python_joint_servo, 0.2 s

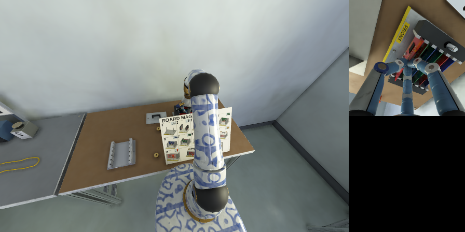R joints 7 40 -6 86 5 55 -10, 573 -102 955, -2 0 -100, 100 -8 -2, 0, tips 0 -7 146, 5 5 146, -6 5 146. Torso joints 573. Base. Camera 16 132 1595, 64 -16 -75, -24 -97 0
arm.servo_j([0.123, 0.706, -0.108, 1.497, 0.083, 0.965, -0.172])
arm.gripper.move(0.000)
arm.move_thumb(0.000, -0.007, 0.146)
arm.move_index(0.005, 0.005, 0.146)
arm.move_middle(-0.006, 0.005, 0.146)
torso.move(0.573)
base.move(0.000, 0.000, 0.000)

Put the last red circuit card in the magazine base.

arm.servo_j([0.125, 0.726, -0.106, 1.506, 0.085, 0.932, -0.174])
arm.gripper.move(0.009)
arm.move_thumb(0.000, 0.010, 0.136)
arm.move_index(-0.013, -0.008, 0.132)
arm.move_middle(0.012, -0.007, 0.133)
